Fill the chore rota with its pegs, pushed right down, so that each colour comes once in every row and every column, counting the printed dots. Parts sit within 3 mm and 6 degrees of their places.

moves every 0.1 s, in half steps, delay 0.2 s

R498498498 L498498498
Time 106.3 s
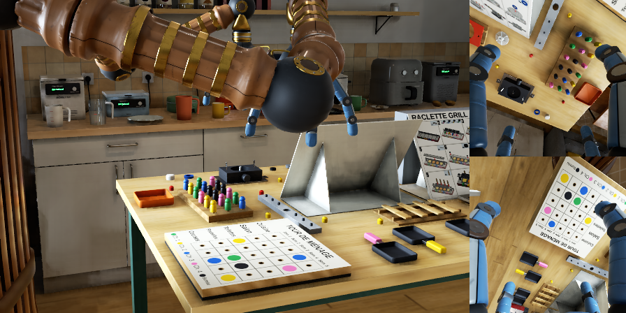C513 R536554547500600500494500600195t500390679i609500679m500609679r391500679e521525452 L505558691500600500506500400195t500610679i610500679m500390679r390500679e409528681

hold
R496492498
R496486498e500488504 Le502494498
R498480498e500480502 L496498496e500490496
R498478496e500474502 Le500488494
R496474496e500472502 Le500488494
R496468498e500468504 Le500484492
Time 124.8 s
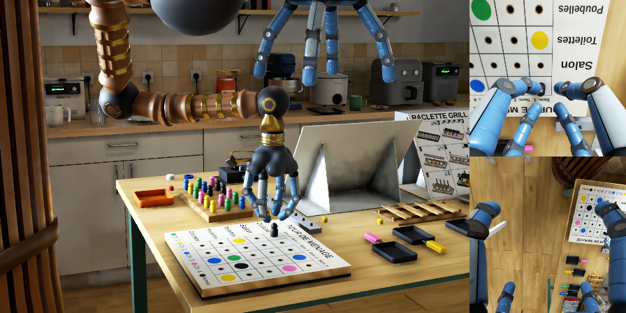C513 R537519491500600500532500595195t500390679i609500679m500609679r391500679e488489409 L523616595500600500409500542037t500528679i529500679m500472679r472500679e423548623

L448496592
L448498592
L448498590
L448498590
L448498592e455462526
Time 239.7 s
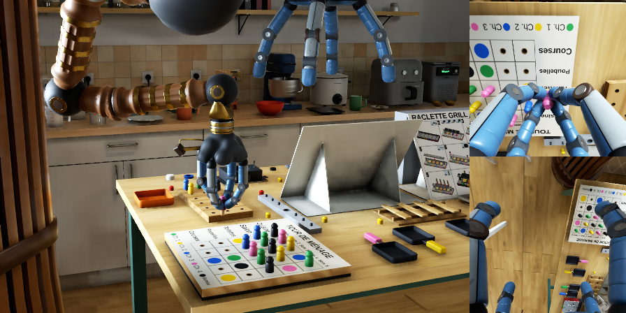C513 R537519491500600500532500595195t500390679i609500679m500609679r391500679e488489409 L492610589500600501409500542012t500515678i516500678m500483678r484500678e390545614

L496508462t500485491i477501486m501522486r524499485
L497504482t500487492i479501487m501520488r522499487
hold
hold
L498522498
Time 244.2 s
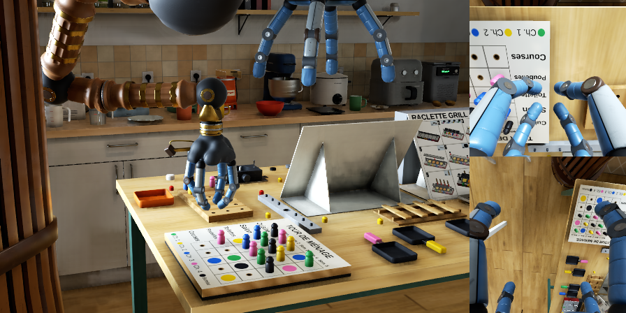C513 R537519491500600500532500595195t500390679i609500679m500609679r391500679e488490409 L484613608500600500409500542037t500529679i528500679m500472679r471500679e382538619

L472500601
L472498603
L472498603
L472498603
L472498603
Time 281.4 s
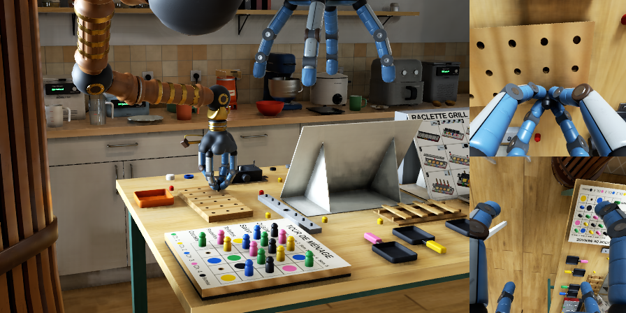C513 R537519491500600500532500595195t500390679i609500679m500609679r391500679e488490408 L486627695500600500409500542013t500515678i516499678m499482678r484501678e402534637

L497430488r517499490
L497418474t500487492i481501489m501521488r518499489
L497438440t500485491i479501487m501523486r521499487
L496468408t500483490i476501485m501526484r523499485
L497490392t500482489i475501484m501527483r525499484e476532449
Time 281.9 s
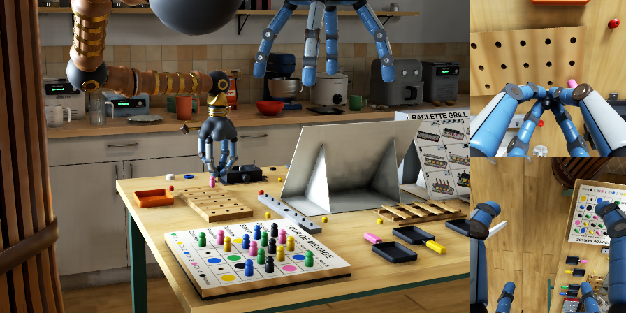C513 R537519491500600500532500595195t500390679i609500679m500609679r391500679e488490408 L486613693500600500409500542013t500515678i516499678m499482678r484501678e397531638

L497498388
L499500388r524499484
L497500390
L497502390
L497502388
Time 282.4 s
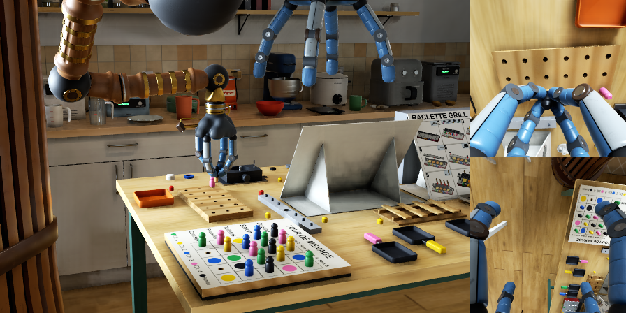C513 R537519491500600500532500595195t500390679i609500679m500609679r391500679e488490409 L486609665500600501409500542012t500515678i516500678m499483678r484501677e389538625

L497500388
L497500390
L497500390
L497500388
L497498388
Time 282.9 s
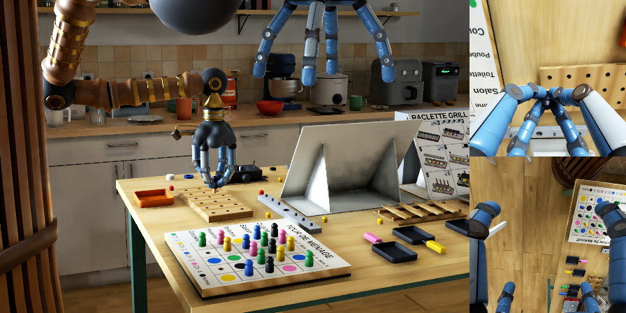C513 R537519491500600500532500595195t500390679i609500679m500609679r391500679e488490409 L485609636500600501409500542012t500515678i516500678m499483678r484501677e383542614

L497498390
L497500392
L497500390
L497498390
L497498390m502527483r524498485
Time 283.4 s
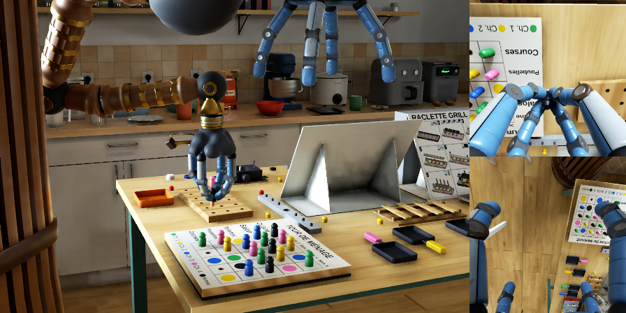C513 R537519491500600500532500595195t500390679i609500679m500609679r391500679e488490409 L485610606500600501409500542012t500515678i516500678m499483678r484501677e381543608

L497500390
L497500392e526516489
L496502402e528516491
L496508416
L497510440
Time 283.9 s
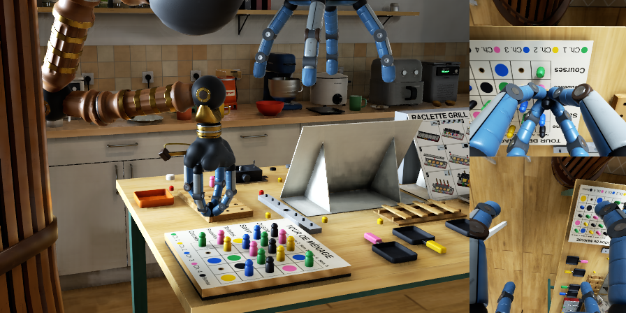C513 R537519491500600500532500595195t500390679i609500679m500609679r391500679e488489409 L485610576500600501409500542012t500515678i516500678m500483678r484500677e384547604

L498508462t500484490i478501486m502524485r520498487
L497504482t500486492i481501488m502521487r517498490
Lt500488493i483501490m502519489r515498491
Lr516498491
Lm502520488
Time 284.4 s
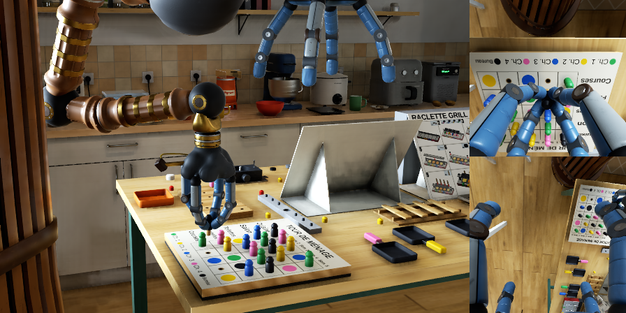C513 R537519491500600500532500595195t500390679i609500679m500609679r391500679e488489409 L485612562500600500409500542013t500515678i516500678m500483678r484500677e389550602

L498502500
L498522500
L496540502
L496544502
L498538500t500485491i480501488m502522486r518498489
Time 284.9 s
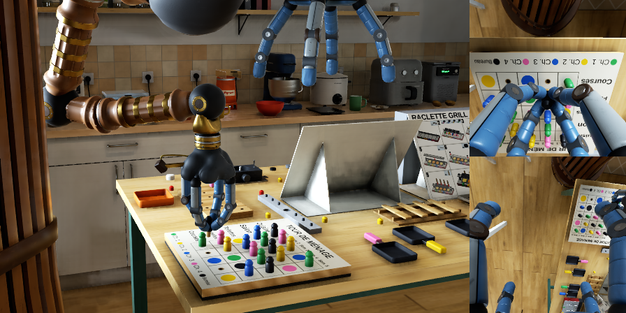C513 R537519491500600500532500595195t500390679i609500679m500609679r391500679e488489409 L485614562500600500409500542013t500515678i517500678m500483678r484500678e388549602

L498528498t500483490i477501486m501525484r521498487
L498518498t500485491i479501487m501523486r519498489
L496516500t500487492i482501489m502521487r516498490
L498516500m502520488r515498491
L498510500
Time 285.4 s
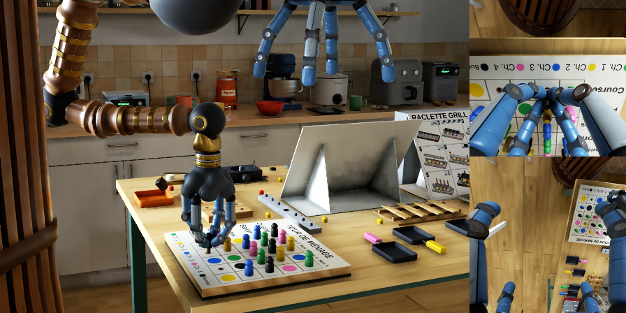C513 R537519491500600500532500595195t500390679i609500679m500609679r391500679e488489409 L484623562500600500409500542012t500515678i516500678m500483678r484500678e388549602

Lr516498491
hold
hold
L498508498
L498514498
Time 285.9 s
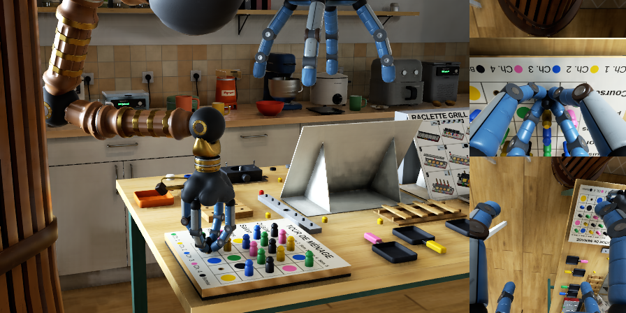C513 R537519491500600500532500595195t500390679i609500679m500609679r391500679e488489409 L484626563500600500409500542013t500515678i517500678m500483678r484500678e388549602

L498510500
Lt500485491i480500488m501522487r518497489
Lt500483489i477500485m501525484r521497487
Lt500481488i474500483m501528482r524498485
Lt500485491i479500487m501523486r519498488
Lt500495497i493500496m500508496r507499496
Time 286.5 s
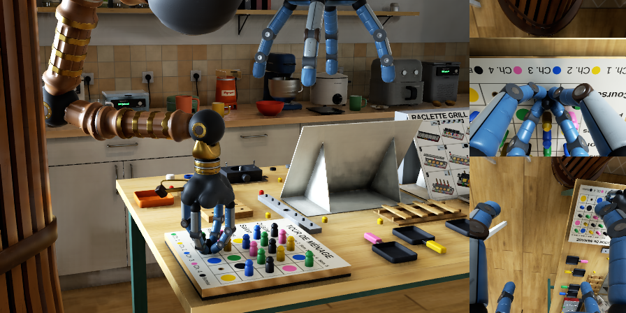C513 R537519491500600500532500595195t500390679i609500679m500609679r391500679e488489409 L484627562500600500409500542012t500515678i516500678m500483678r484501677e388549602

Lt500501500i501500500m500499500r499500500
Lt500501500i501500500m500499500r499500500
Lt500502500i501500500m500498500r498500500
Lt500502500i502500500m500498500r498500500
Lt500507500i506500500m500494500r494500500
Lt500513501i512500501m500488501r490500501
Lt500514501i513500501m500487501
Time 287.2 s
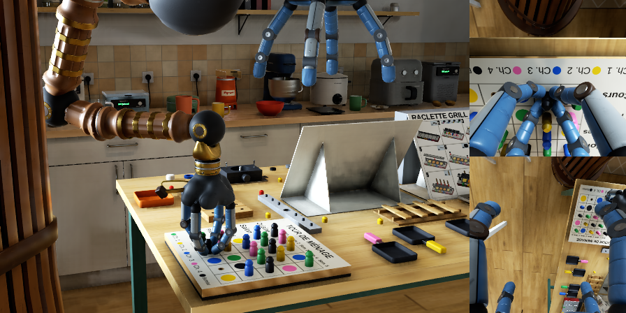C513 R537519491500600500532500595195t500390679i609500679m500609679r391500679e488489409 L484628563500600500409500542017t500517678i519500678m500481678r482501678e388549602

Lt500512501i511500501m500488501r495499501
L496496498t500508501i508500501m500492501r497499501
L498476498t500502501i501500500m500499500r501499500
L498454502t500489497i486500495m500515495r512500495
L497438524t500479491i471500486m500529486r526500485
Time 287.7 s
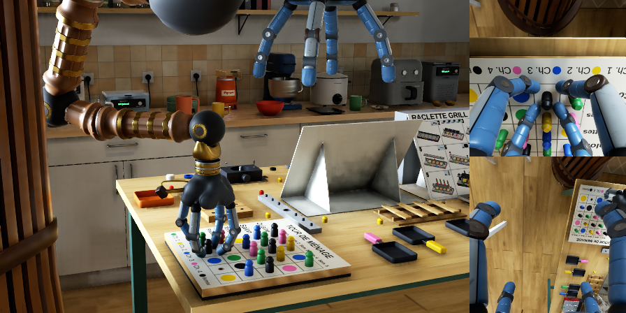C513 R537519491500600500532500595195t500390679i609500679m500609679r391500679e488489409 L484628563500600500409500542047t500533678i533500678m500467678r473500678e388549602

L496436550t500501501i502500502m500498502r495500502
L495456576t500505503i507500504m500493504r491500504
L494480596t500509505i513500507m500487507r484500508e481484521
L495494604t500502502
L495498604
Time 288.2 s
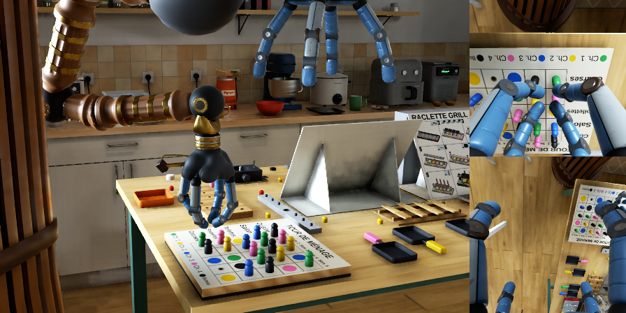C513 R537519491500600500532500595195t500390679i609500679m500609679r391500679e488489409 L484614573500600500409500542031t500526677i524500676m500476676r479500676e384547604

L495498604m500499501
L495498604r499500500
L495500604
L495500604
L494498604e501488522
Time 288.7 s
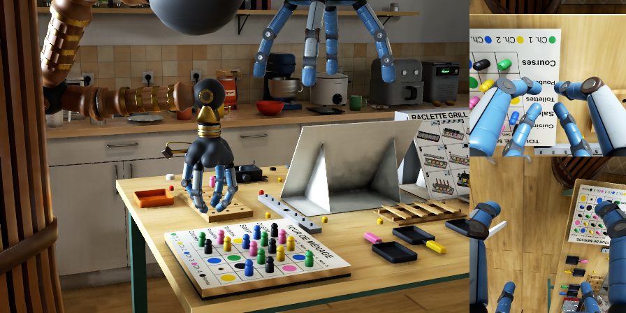C513 R537519491500600500532500595195t500390679i609500679m500609679r391500679e488490409 L484613601499600499409500542038t500529679i528500678m500471679r472500679e380543608

L494498604e505488526
L495498604
L495498604
L496498602
L494498602
